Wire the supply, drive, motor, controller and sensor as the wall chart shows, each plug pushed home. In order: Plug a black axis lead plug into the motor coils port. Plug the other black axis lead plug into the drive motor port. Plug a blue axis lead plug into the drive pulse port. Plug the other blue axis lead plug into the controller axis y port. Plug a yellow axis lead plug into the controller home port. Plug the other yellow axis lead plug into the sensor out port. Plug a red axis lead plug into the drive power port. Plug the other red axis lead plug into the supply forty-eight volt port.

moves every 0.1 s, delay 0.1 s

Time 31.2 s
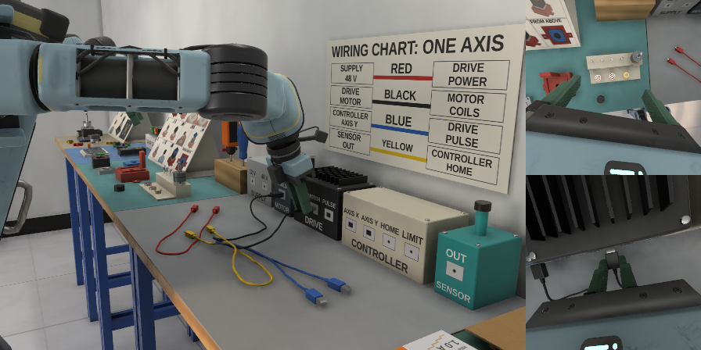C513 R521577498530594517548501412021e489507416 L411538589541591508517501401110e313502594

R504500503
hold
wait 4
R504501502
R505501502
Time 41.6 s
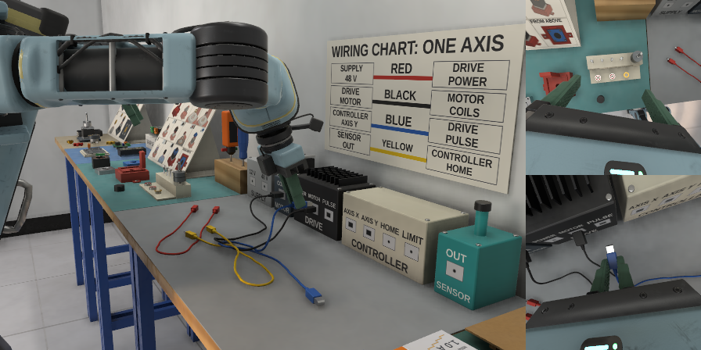C513 R517570481531594515542500409015e489501397 L411538589541591508517501401110e313502594

R515518508501496500500
R513509507
R509503505
R504503502500499500500
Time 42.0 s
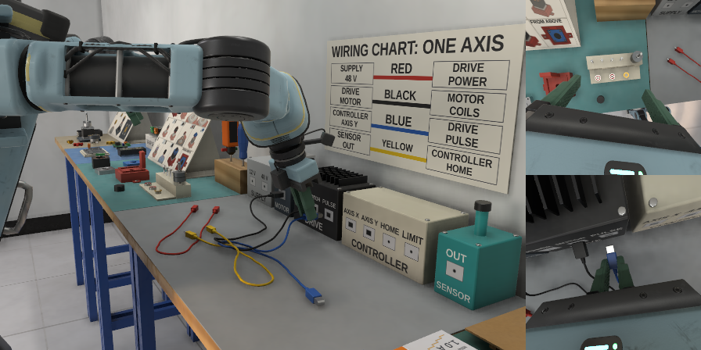C513 R523577484530594517547501412015e489505402 L411538589541591508517501401110e313502594

R502501501
hold
hold
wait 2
R503499500
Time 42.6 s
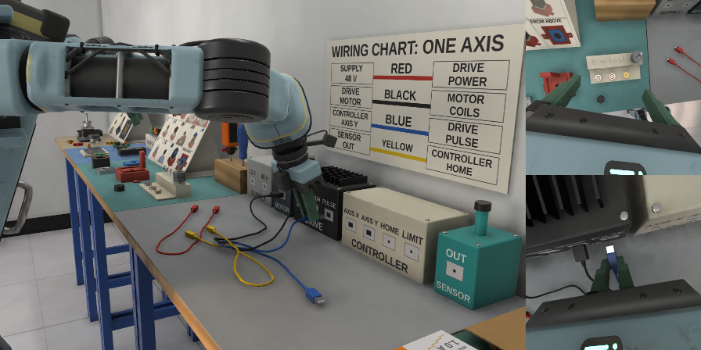C513 R523577485530594517548501412015e490506403 L411538589541591508517501401110e313502594

R506499500
R507500502
R506501503
R505500503
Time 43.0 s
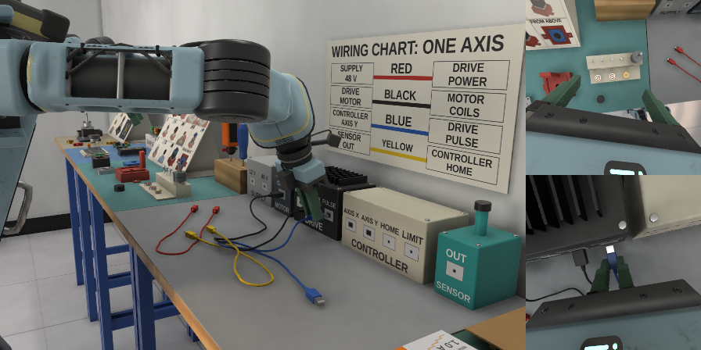C513 R526577485530594517548501412015e490506404 L411538589541591508517501401110e313502594

R504500503
R503500502
R502500502
hold
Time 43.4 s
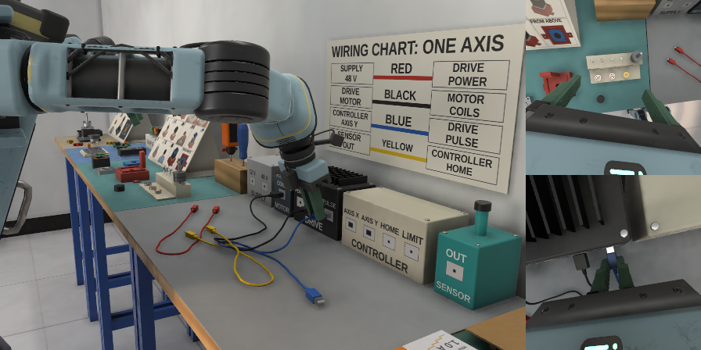C513 R527577486530594517548501412015e490506405 L411538589541591508517501401110e313502594

hold
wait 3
R505500503
R508500505
R509500506
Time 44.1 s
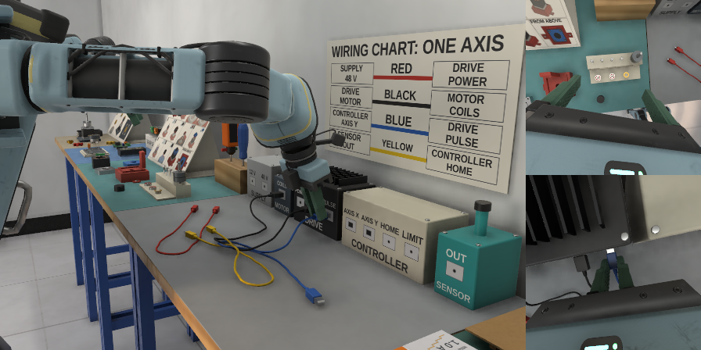C513 R528577486530594517548501412015e490506406 L411538589541591508517501401110e313502594

R510500506
hold
R506500503501500498500
R504501502
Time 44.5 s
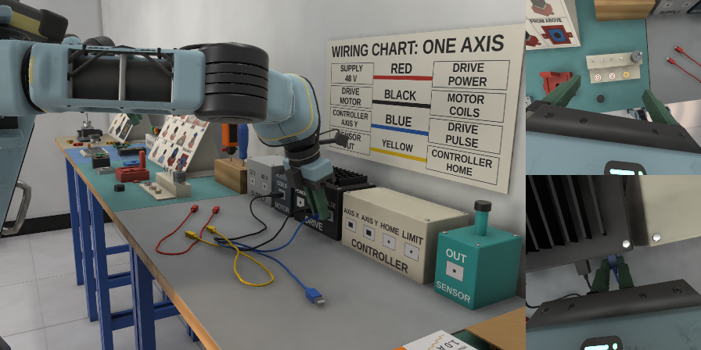C513 R529577487529594516548500412015e489507408 L410538589541591508517501401110e313502594

R501501500
R500501500
R499500500
hold
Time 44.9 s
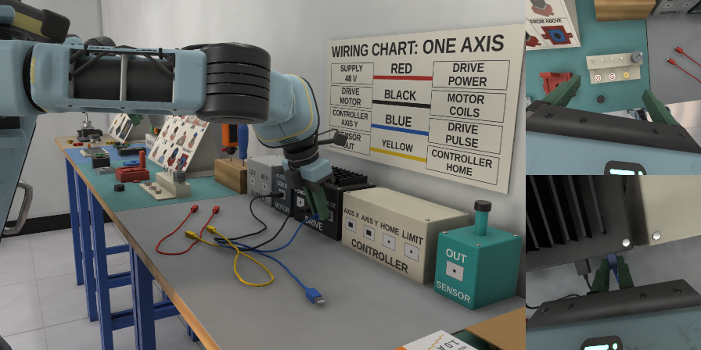C513 R529577487530594517547500412015e490507407 L411538589541591508517501401110e313502594

R499500500500500500516
hold
hold
hold
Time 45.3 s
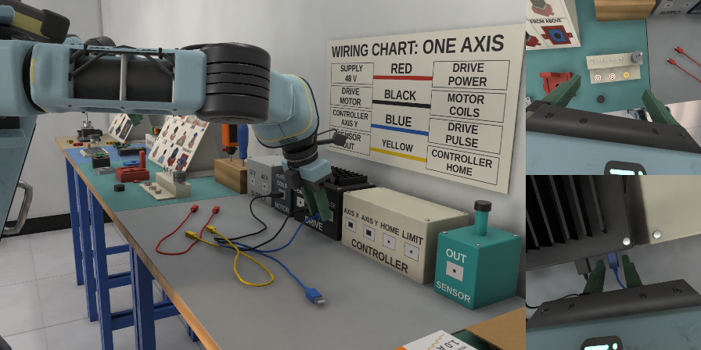C513 R529577487531594517547500412031e490507407 L411538589541591508517501401110e313502594

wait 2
R495491497
R489480493e500486489
R485472487500503500500e499481484
R483472483500506500500e498483480
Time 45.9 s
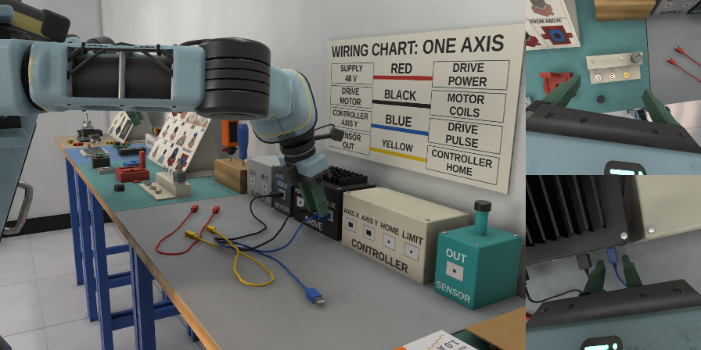C513 R527573486531594517547500412031e490504404 L411538589541591508517501401110e313502594

R487478478500511500500e498487480
R491486474500517501500
R495492474500519501500
R498495476499519500500
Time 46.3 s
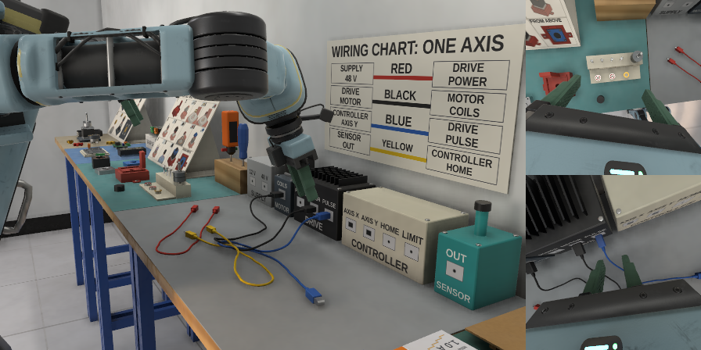C513 R521563476533594512532501405031e489498395 L411538589541591508517501401110e313502594

R499499476499519500500
R500501476500519500500
R500502476500519501500
R500501476500519501500e498499491
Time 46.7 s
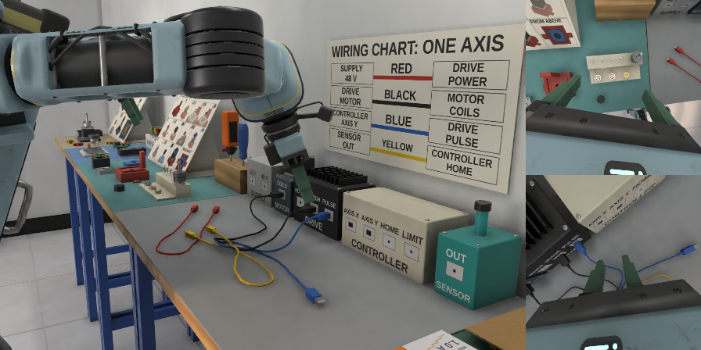C513 R520562466535594502504501400031e488498390 L411538589541591508517501401110e313502594

R499500476500518500500e497496489
R499500476500518500500
R500500477500519500500
R500500476499519500500
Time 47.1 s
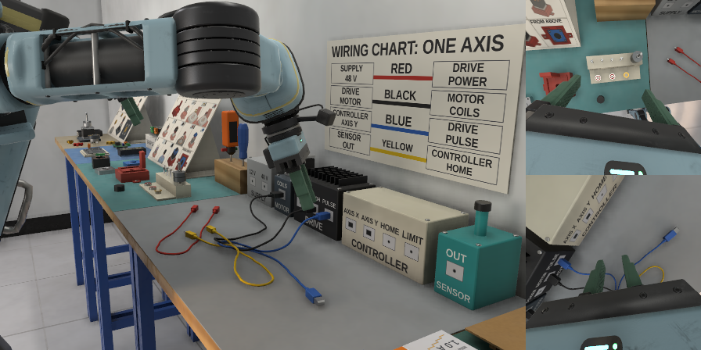C513 R520562456534594493476501403031e486497385 L411538589541591508517501401110e313502594

R500499476499519500500
R499500477500519500500
R498501477500519500500
R499500477500519500500
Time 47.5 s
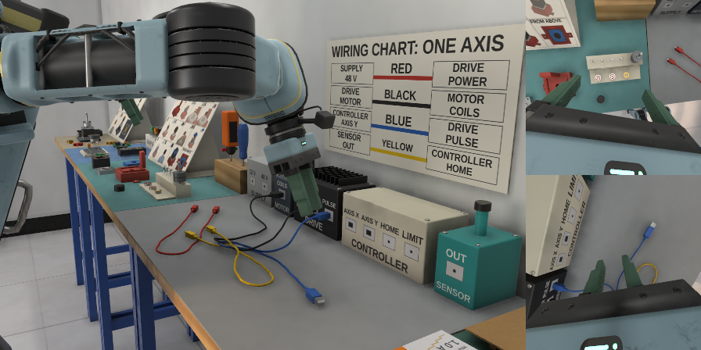C513 R520562445530594483449501414031e485498381 L411538589541591508517501401110e313502594

R499499477500518501500e496498489
R499499477500518501500e496497490
R499500476500519500500
R499502476500519500500
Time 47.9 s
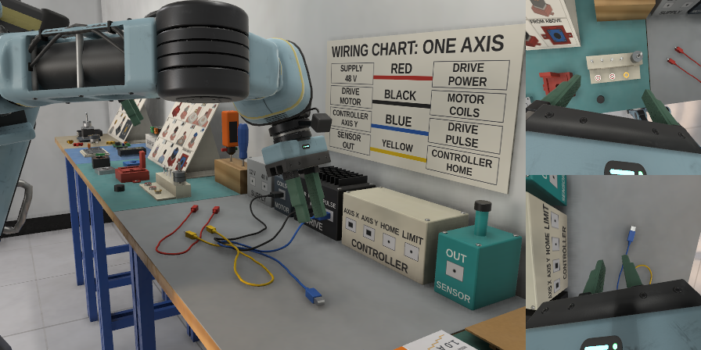C513 R520562435523594476427500431031e483498376 L411538589541591508517501401110e313502594

R498505476499519500500
R498509477500518500500
R498519479500517500500
R499527483500515500500
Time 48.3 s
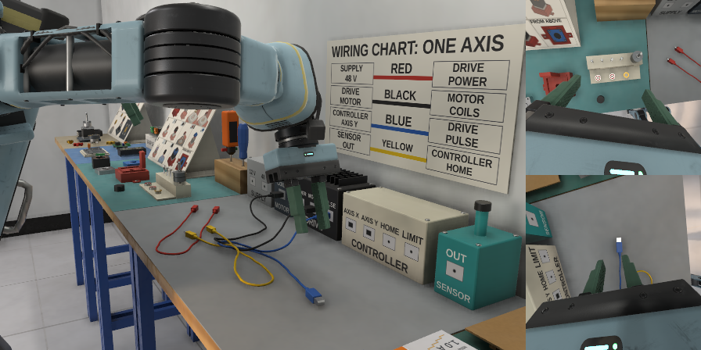C513 R519564425516594470411501455031e481500371 L411538589541591508517501401110e313502594

R500528489500509500500
R500524496500503500500e501506502
R500515499500501500500
R500506500
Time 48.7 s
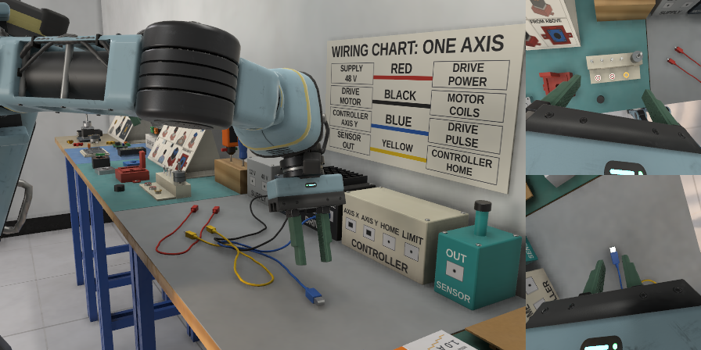C513 R519576420511594468405500469031e481504370 L411538589541591508517501401110e313502594

R500503500
hold
hold
hold
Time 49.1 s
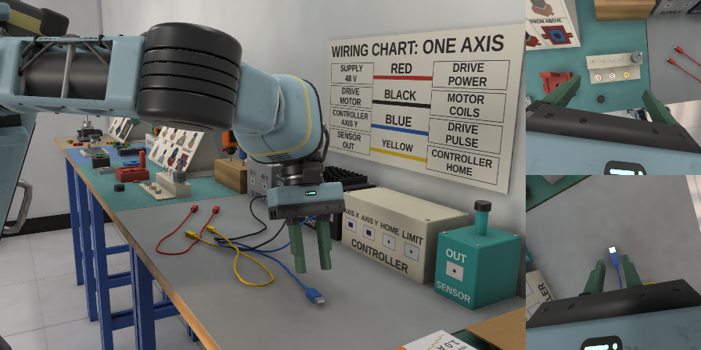C513 R519578420511594468405500469031e481504370 L411538589541591508517501401110e313502594

hold
R500507501500499500500
R500515501
R500519500500499500500
R500518500
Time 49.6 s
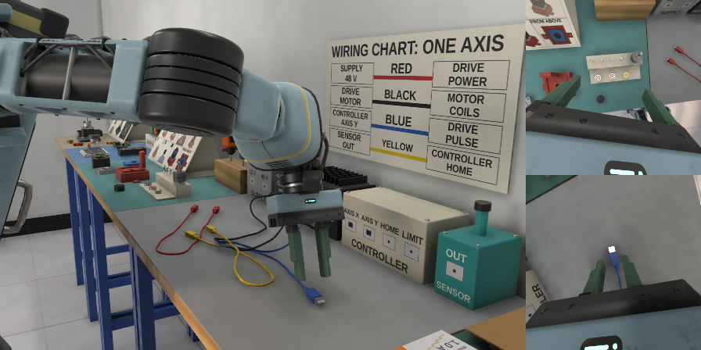C513 R519582420511594468405500468031e481506371 L411538589541591508517501401110e313502594

R500516500
R500512501
R500507501
hold
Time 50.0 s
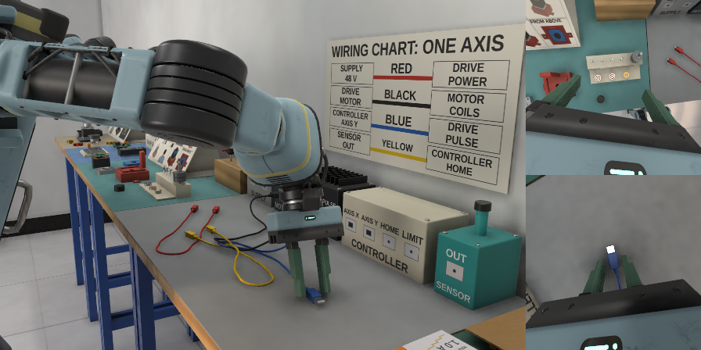C513 R519588420511594468405500468031e482508372 L411538589541591508517501401110e313502594

hold
R500500500500500500469
hold
hold
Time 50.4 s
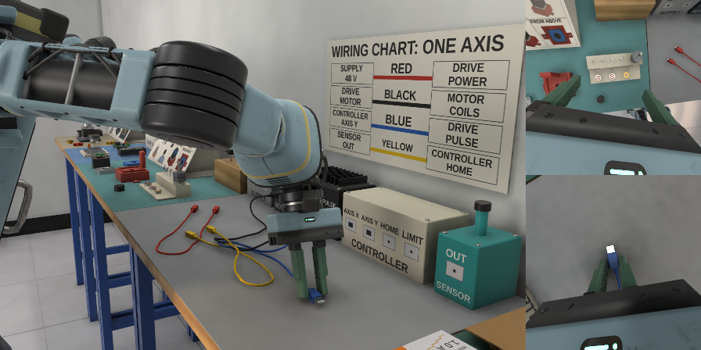C513 R519588420511594468405500468016e482509372 L411538589541591508517501401110e313502594

hold
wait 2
R501489501500496500500
R501478502500493500500
R502470504500489500500e498485494
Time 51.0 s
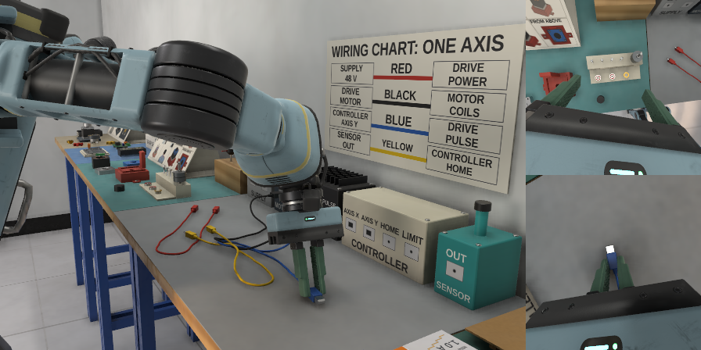C513 R519587421512594468406500465015e482508372 L411538589541591508517501401110e313502594

R503470506499485500500
R505475509499482500500
R505484511500481500500
R506491512500482500500
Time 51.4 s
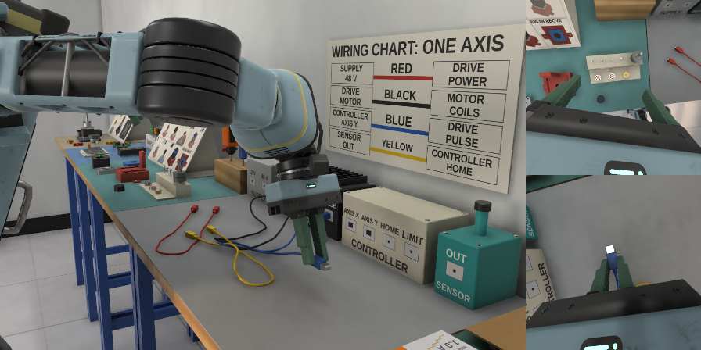C513 R520574423519594471416500446015e481503370 L411538589541591508517501401110e313502594

R506495513500482500500
R505498513500482500500
R505499513500481500500
R505500514500481500500e501496503
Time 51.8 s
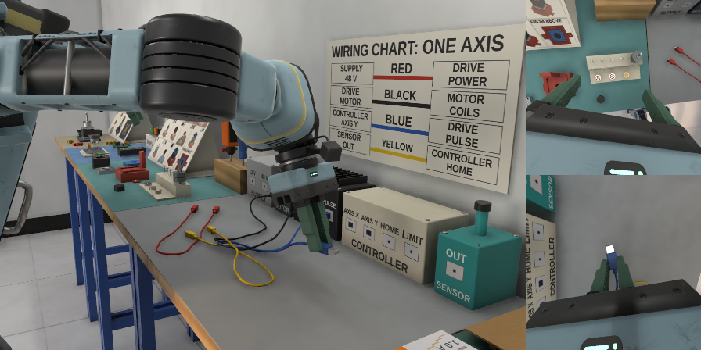C513 R522572429526594477434500425015e481502371 L411538589541591508517501401110e313502594

R505501514500482500500
R505500514501482500500
R505501513501482500500
R505500513500482500500
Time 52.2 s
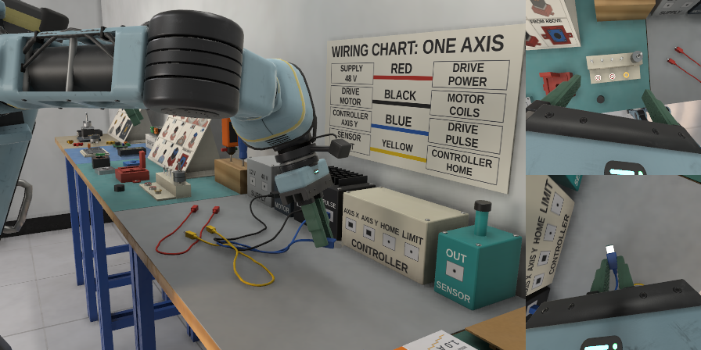C513 R524572435531594486457500410015e482501372 L411538589541591508517501401110e313502594

R504500513500482500500
R504500514500482500500
R504500514500481500500
R504500513500481500500e501497502
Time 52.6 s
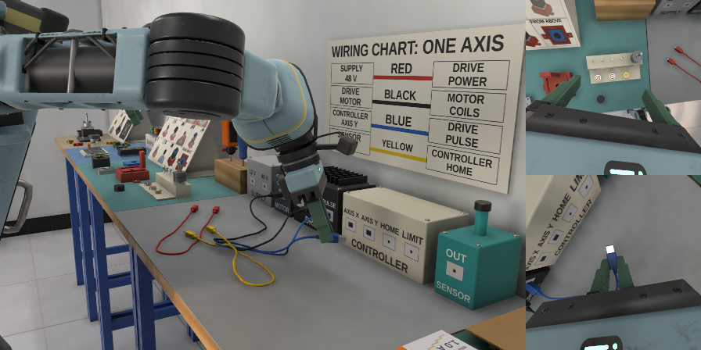C513 R526572440534594495484500401015e482502373 L411538589541591508517501401110e313502594

R504500513500482500500
R505500514501482500500
R505500514501482500500
R506502514500482500500
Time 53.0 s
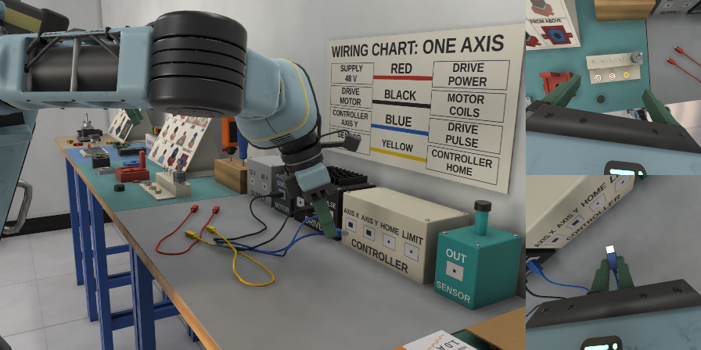C513 R528572446534594505512500401015e483501374 L411538589541591508517501401110e313502594

R508504515500482500500
R512509515500483500500
R516513513500485500500
R516512511500490500500e505503514
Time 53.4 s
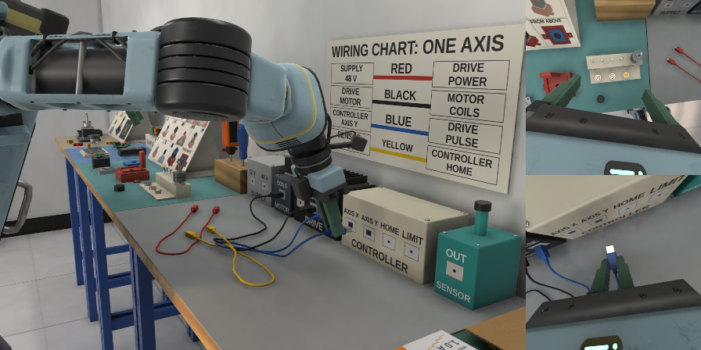C513 R532574452531594513538500407015e484503377 L411538589541591508517501401110e313502594

R515506509500495500500
R510501506
R505501503
hold
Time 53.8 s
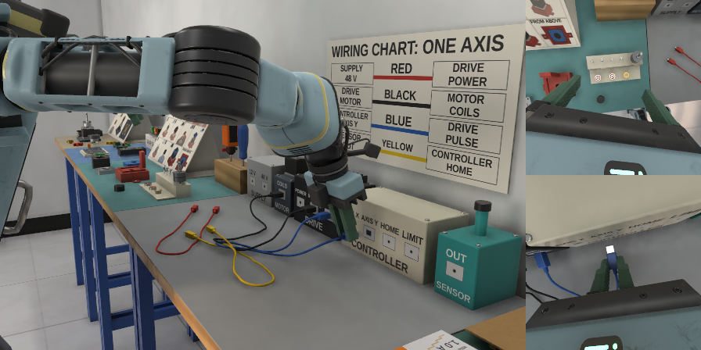C513 R538577456529594516547500412015e486504383 L411538589541591508517501401110e313502594

hold
hold
R500500500500499500500
hold
hold
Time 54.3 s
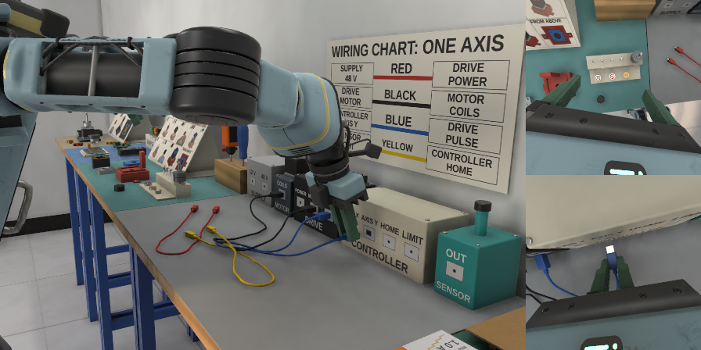C513 R538577456530594516548500412015e486504383 L411538589541591508517501401110e313502594

R503500500
R506500501
R507500503
R507500504
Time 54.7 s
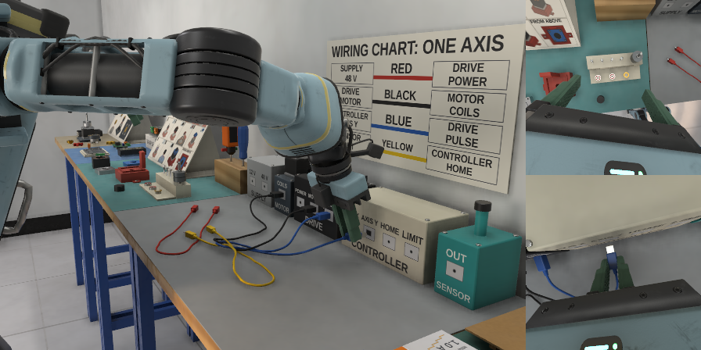C513 R540577457529594516548500412015e486504384 L411538589541591508517501401110e313502594

R506500503
R504500502
R503500502
R503500502
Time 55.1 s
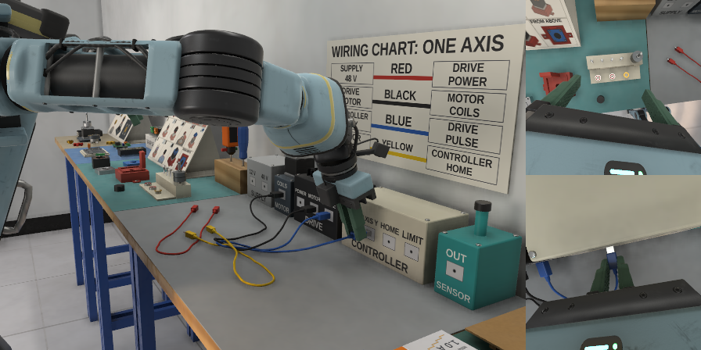C513 R542577458529594516548500412015e487505386 L411538589541591508517501401110e313502594

hold
hold
hold
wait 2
R504500503
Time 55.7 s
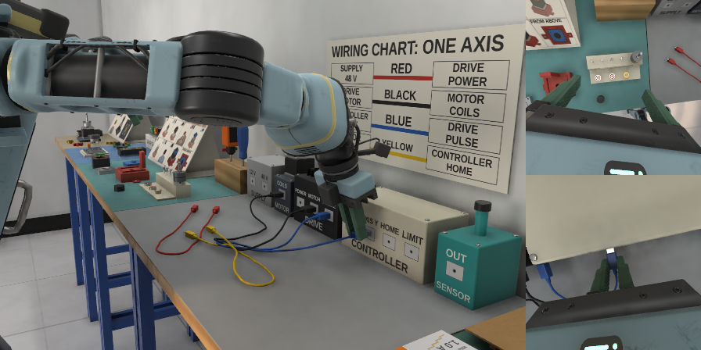C513 R543577458529594516548500412015e487505386 L411538589541591508517501401110e313502594

R508500504
R509500505
R510500506
R508500505
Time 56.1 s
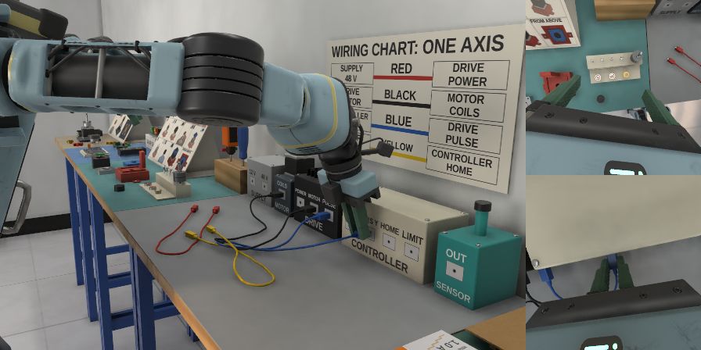C513 R544577459528595516548500412015e487505388 L411538589541591508517501401110e313502594

R507500504501500498500
R504500502
R501500501
R499500500
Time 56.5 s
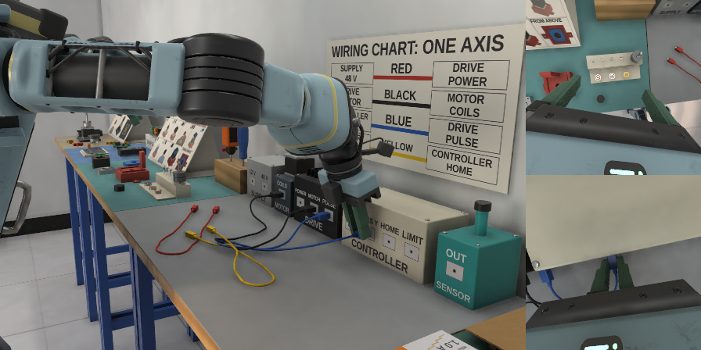C513 R544577459529594516547500412015e488505389 L411538589541591508517501401110e313502594

R499500500
R499500500
R499500500500500500516
hold
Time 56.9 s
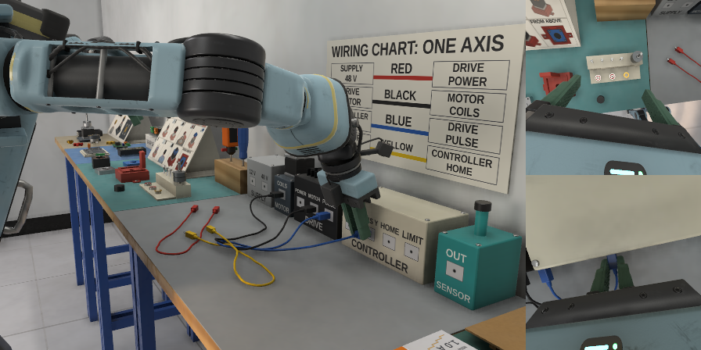C513 R544577459530594516547500412015e487505388 L411538589541591508517501401110e313502594

hold
hold
hold
hold
R495491497
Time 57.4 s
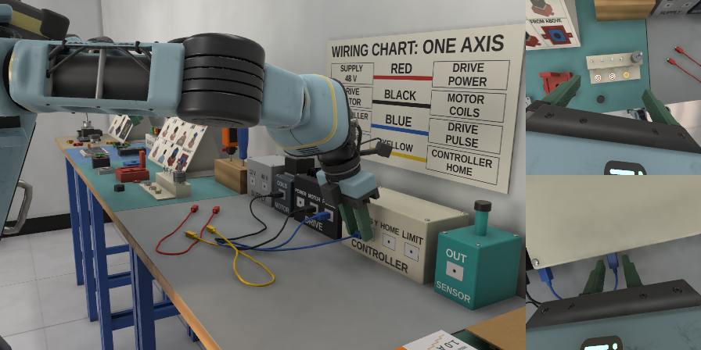C513 R544577459530594516547500412031e487505387 L411538589541591508517501401110e313502594

R489481494e497488487
R482472494500498500500e495484483
R476471496500494500500e494484482
R471475503500489500500e494489483
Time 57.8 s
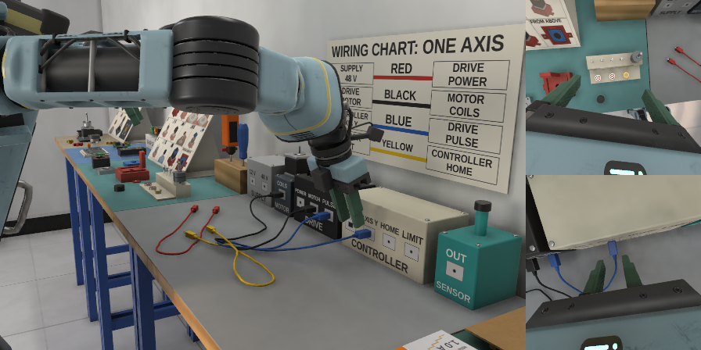C513 R538568457530594517550500413031e486501383 L411538589541591508517501401110e313502594

R468485509500484501500e496495489
R470492516500482501500e498497495
R472496519500481500503e500498501
R472501519500481500500e501500503
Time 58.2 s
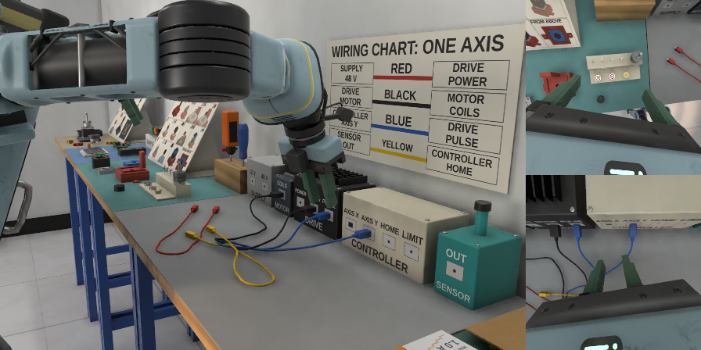C513 R525562461525594523569500427031e484498377 L411538589541591508517501401110e313502594

R473500518500481500496
R473501518500481501500
R473500519500481501500
R473500518500481500500
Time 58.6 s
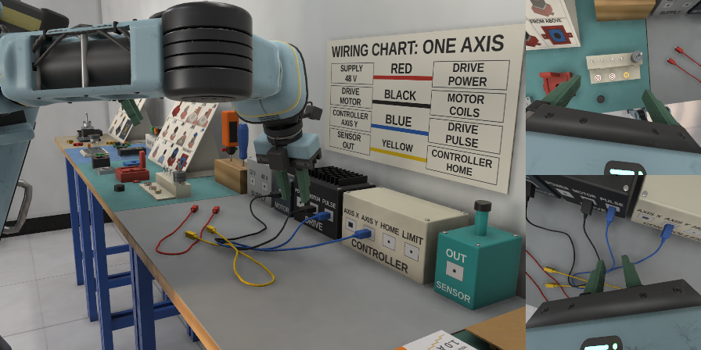C513 R513562469517594529587500450030e485498379 L411538589541591508517501401110e313502594

R473500517500481500500
R473500518500481500500
R474500519500481500503e504498513
R473500518500481500500e503497512
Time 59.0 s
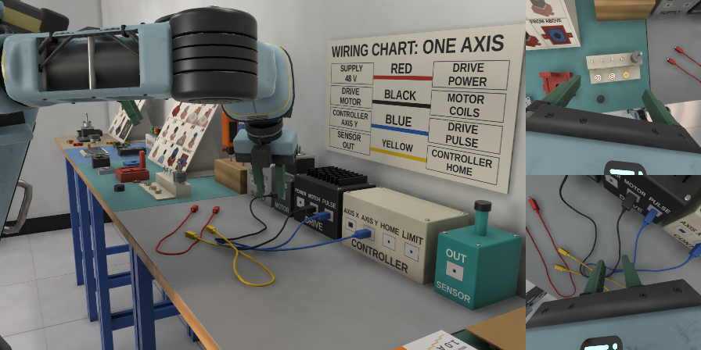C513 R501562477508594533597500477030e486499383 L411538589541591508517501401110e313502594

R472500517500481500497e503500513
R472500517501481501500e503500514
R472503516500481501500
R474500517500481500500
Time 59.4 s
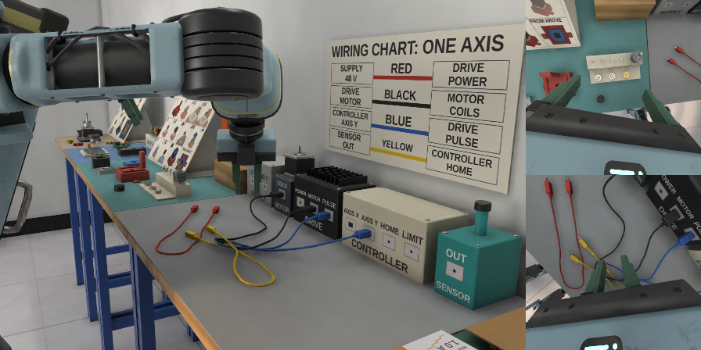C513 R489563484498594534600501505027e487498389 L411538589541591508517501401110e313502594

R473500517500481500500
R473503517500481500500
R473507517500482500503
R475518516500484500500
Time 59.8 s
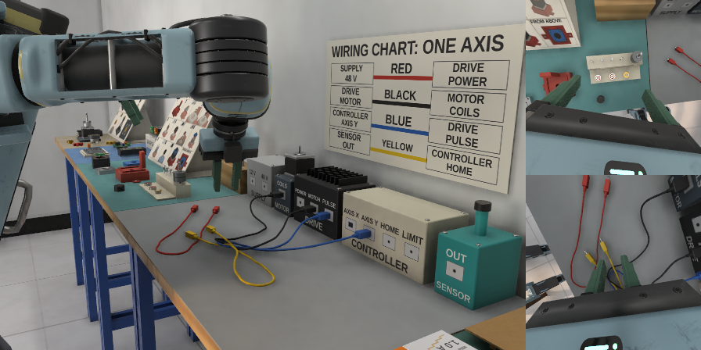C513 R478563492488594532594500534027e489499397 L411538589541591508517501401110e313502594

R479527513500486500495e501513521
R488529507500491500500e501513513
R496524503e500512506
R499516501e500509502
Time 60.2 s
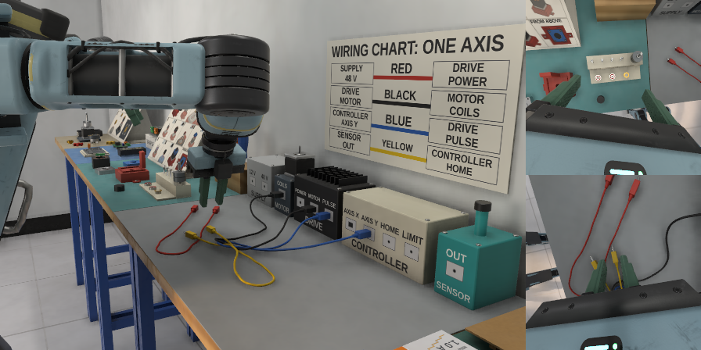C513 R471574496483594529587500550026e490504406 L411538589541591508517501401110e313502594

R501506500501500500500e500503500
R500504499
hold
hold
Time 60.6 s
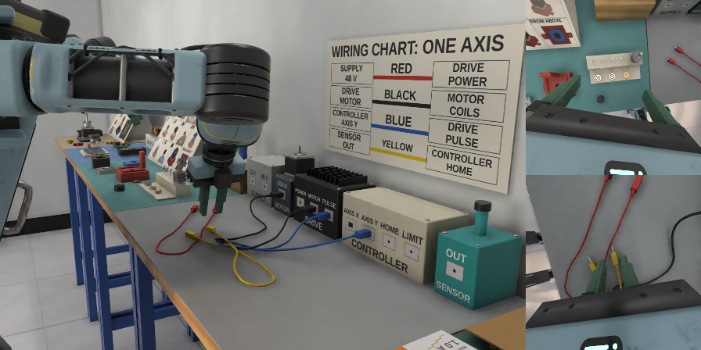C513 R470578496483594530587500550026e490507406 L411538589541591508517501401110e313502594

hold
hold
R500508500500500500503
R501515500500500500497
R500518500
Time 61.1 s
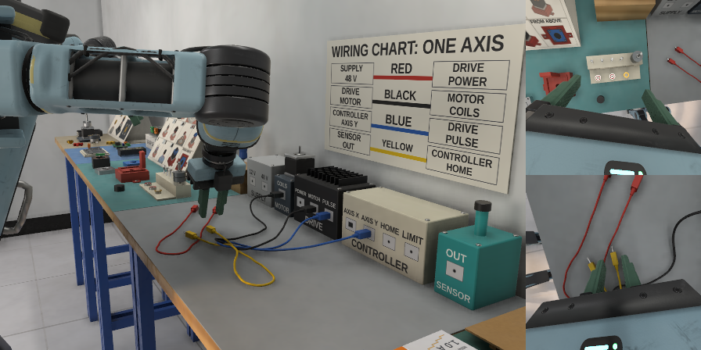C513 R471580496483594530587500550026e490508406 L411538589541591508517501401110e313502594

R500516500
R500514499
R500511499
R500507500
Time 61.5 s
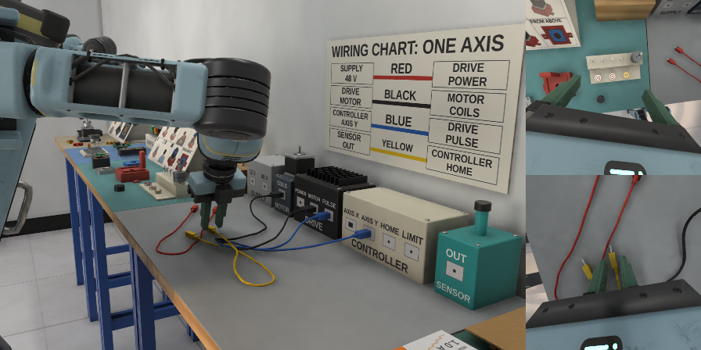C513 R471586496483594530587500550023e489512407 L411538589541591508517501401110e313502594

hold
hold
R500499500500500500477
hold
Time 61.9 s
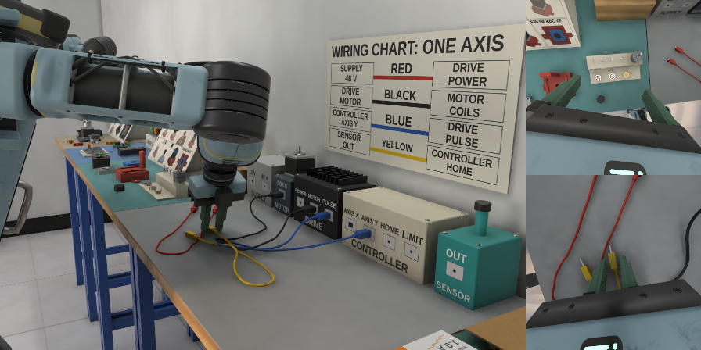C513 R471587496483594530587500550022e489513407 L411538589541591508517501401110e313502594

hold
hold
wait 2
R501490499500501500500
R503479498500503500500
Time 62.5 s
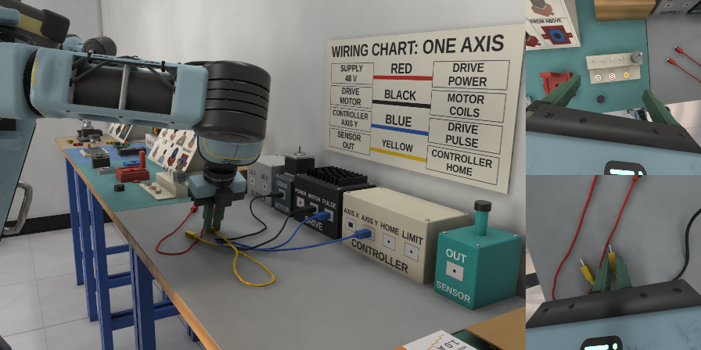C513 R471587496483594530587500550011e489513407 L411538589541591508517501401110e313502594

R505468496500506500500e501480492
R507462494499509501500e501476487
R513459490499512501500e499476484
R517463487500514500500
